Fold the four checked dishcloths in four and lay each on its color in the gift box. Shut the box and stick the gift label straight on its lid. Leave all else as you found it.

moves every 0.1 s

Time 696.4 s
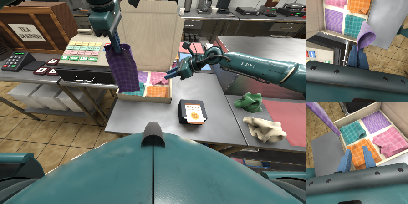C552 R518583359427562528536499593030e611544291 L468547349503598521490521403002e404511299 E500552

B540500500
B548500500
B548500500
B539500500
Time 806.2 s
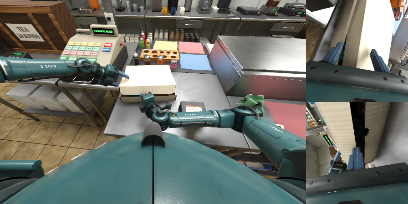C552 R485603342460531586513595472000e582583294 L458602368560570539571431515072e386532291 E500552

L503503501
L501504501
L500503500
L500503500
L500504499
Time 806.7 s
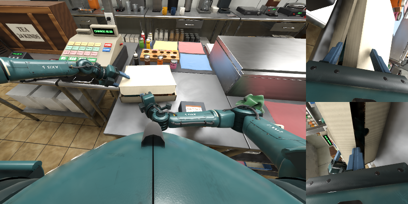C552 R485603342460531586513595472000e582583294 L458603368560570539571431515072e387532292 E500552

hold
hold
R494501500 L499505499
R489501499 L499506499
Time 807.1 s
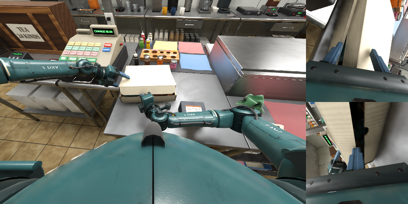C552 R484604342460531586513595472000e581583294 L458603369560570539571431515071e387532292 E500552

R486501498 L498508498
R486501499 L498509498
R484502500
R483502502 L499509498
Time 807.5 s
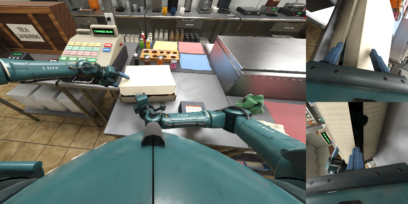C552 R478604342460531586513595472000e575585295 L458604369560570540571431514071e386533291 E500552

R482502502
R482501502
R482501502e483499505
R483501503 Le502500502
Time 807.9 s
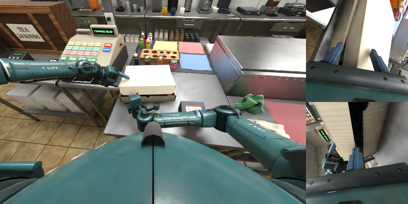C552 R470604342460531586513595472000e567585296 L458603369560570540571431514071e386533291 E500552

R489501505
R496500506
R500500508
R500500508
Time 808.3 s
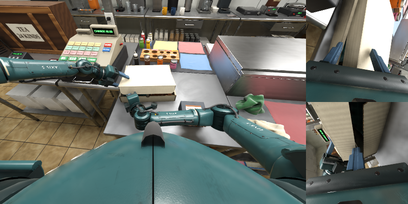C552 R468605344460532586513595471000e565585297 L458603369560570540571431514071e387532292 E500552

R500500509
R500500509
hold
hold
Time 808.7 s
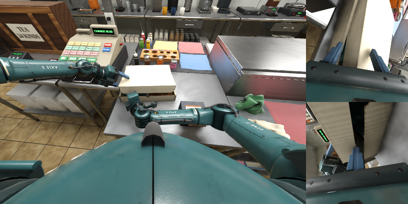C552 R468605346460532586514595471000e565584298 L458603369560569540571431514071e387532292 E500552

hold
Re501493505
Re500483512
Re498477516
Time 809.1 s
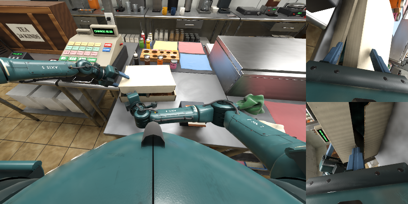C552 R468605346460532586513595471000e565581300 L458603369560569540571431514071e387532292 E500552

Re497475516
Re496476514
hold
hold
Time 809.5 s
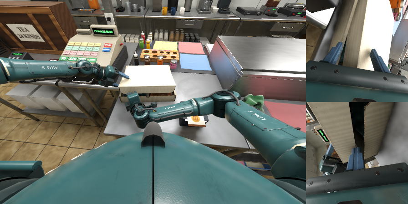C552 R468605346460532586513595471000e563573305 L458604369560569540571431514071e387532292 E500552

R500499505
R500500506
R500500507
hold
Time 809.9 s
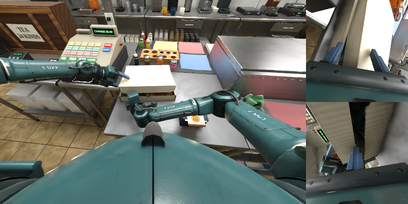C552 R468605347460532586513595471000e563573305 L458604369560569540571431514071e387532292 E500552

R500500505 L500510497
R499501504 L499510497498501501496
R499502504 L498511496
R499502504 L497512496498500500492
